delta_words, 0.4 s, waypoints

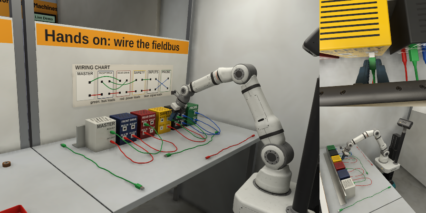R 103 409 1531, -34 88 33, 68 -1 73, 14. Base. Camera 510, 1 21 98, 100 -6 0

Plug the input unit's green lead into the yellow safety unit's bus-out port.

R left 11 away 10 tipaway 0 close 14
